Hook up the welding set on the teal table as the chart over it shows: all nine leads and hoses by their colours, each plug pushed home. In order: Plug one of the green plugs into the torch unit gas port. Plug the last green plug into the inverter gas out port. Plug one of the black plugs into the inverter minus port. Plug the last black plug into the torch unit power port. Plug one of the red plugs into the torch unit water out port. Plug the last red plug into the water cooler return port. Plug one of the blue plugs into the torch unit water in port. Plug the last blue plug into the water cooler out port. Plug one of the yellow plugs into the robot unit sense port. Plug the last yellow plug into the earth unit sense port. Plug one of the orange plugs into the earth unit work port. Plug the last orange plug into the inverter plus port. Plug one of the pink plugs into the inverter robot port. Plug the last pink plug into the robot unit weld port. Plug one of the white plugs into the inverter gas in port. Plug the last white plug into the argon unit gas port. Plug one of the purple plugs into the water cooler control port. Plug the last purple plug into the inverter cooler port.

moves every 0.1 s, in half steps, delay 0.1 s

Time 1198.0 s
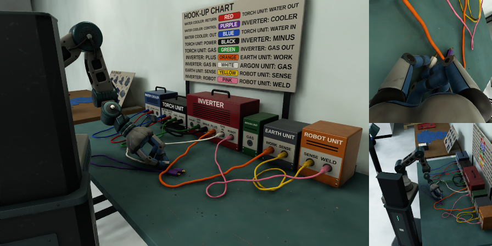C516 R480592449573565476469500405012t500486658i488500629m500516656r524500597e417484469

hold
hold
R492498503
R482496505
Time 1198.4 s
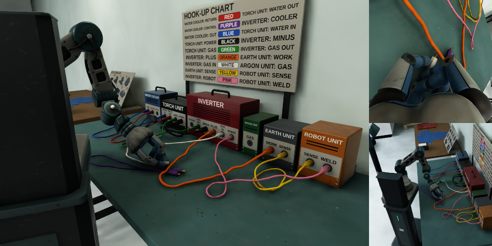C516 R480592449572565476469500405012t500487657i488500629m500517657r524500597e417484469

R476492508
R478486507
R481472507
R486458504
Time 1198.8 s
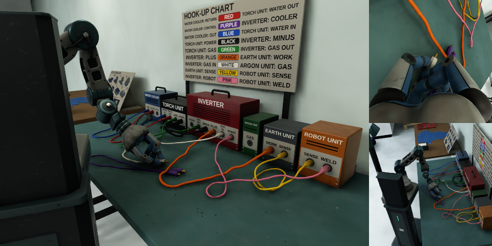C516 R476590450572565476469499405012t500487657i488500629m500517657r524500597e413482470

R499450499
R518448495501498501500
R539452486500492503500
R555460480500488506500
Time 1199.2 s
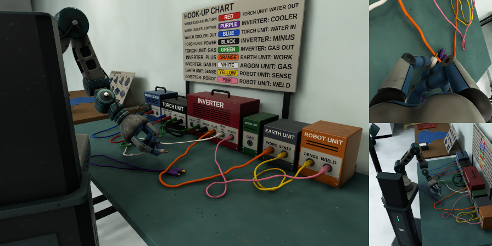C516 R478579450573565478472500404012t500487657i488500629m500517657r524500597e408471463

R567468476502484507500
R572474476503484505500
R574480474503484505500
R574484474503484505500
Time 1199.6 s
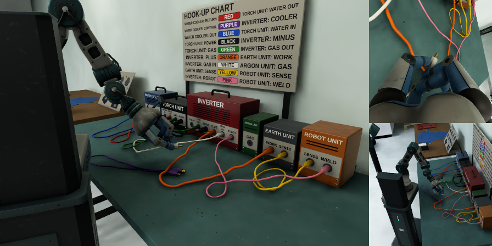C516 R492574445571569486482500402012t500487657i488500629m500517657r524500597e413465452

R574484477502484504500
R575486479502486504500e541498475
R575486479500488503500e549500482
R577488480501488501500e549506482
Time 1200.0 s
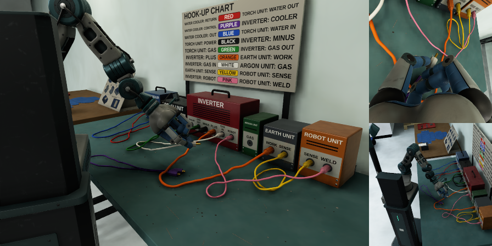C516 R508571440570571493491499400012t500487657i488500629m500517657r524500597e421465446

R575492479501482501500e548512473
R574492474501476501500e556512467
R576496474500472503500e566512465
R578498476500472503500e570518463
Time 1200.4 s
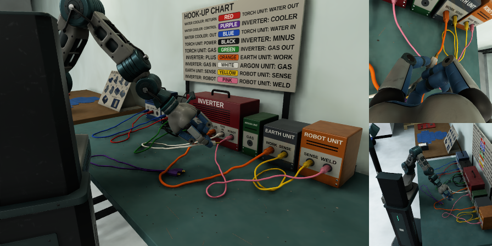C516 R522569437570572502504499400012t500487657i488500629m500517657r524500597e429467442

R578502481501472501500
R577506488501472501500
R578510497501474501500
R574512510500478503500
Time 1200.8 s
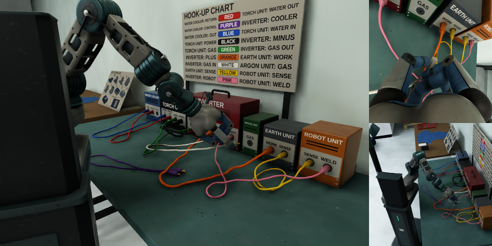C516 R540570434566573517525500403012t500487657i488500629m500517657r524500597e446474434

R560516529501484501500
R541518547501484501500
R520518555499478501500
R506518556499472501500
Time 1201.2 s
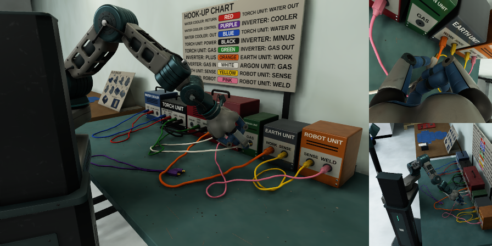C516 R549574442562574526538500408012t500487657i488500629m500517657r524500597e456479435

R500520554499470501500
R501524547499472501500
R506524538500474503500
R510522531500480503500
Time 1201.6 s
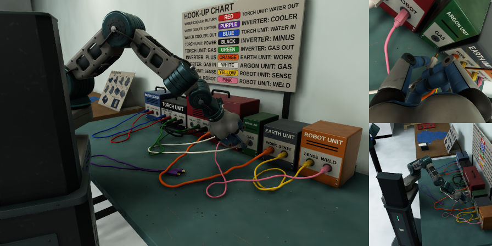C516 R549578453555575537556500417012t500487657i488500629m500517657r524500597e461483435

R513518522500488500500
R509514516500494500500
R505508507
hold
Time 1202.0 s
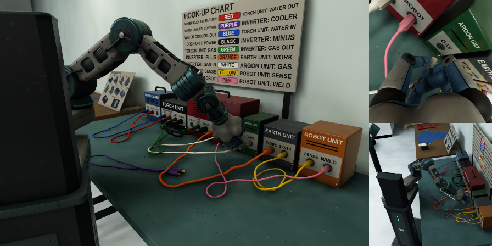C516 R551581456552576540561500421012t500487657i488500629m500517657r524500597e464486435

hold
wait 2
R505498507504496496500
R509498511505494491500
R510498509505496491500
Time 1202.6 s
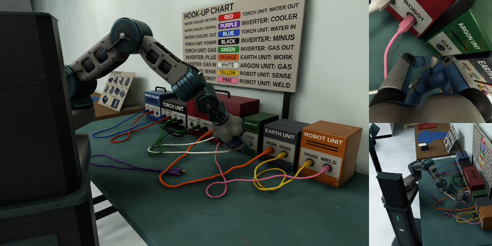C516 R552581457552575541561500421012t500487657i488500629m500517657r524500597e465487435

R508498509504496496500
R505498507503498497500
hold
hold
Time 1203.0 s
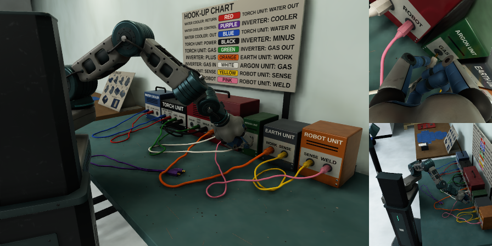C516 R553581459554571544563500423012t500487657i488500629m500517657r524500597e466488434

hold
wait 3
R503500503
R504500504
R506500505
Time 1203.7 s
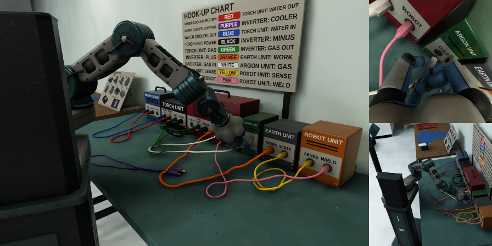C516 R554581459555571544563500422012t500487657i488500629m500517657r524500597e466488434

R506500505
R504500504
hold
hold
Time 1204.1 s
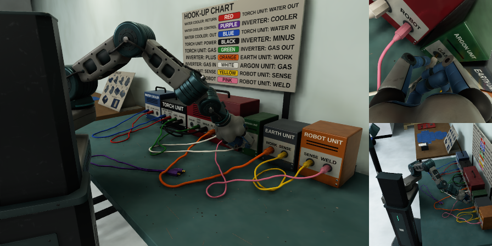C516 R555581460554571544563500422012t500487657i488500629m500517657r524500597e467489435

hold
hold
hold
hold
hold
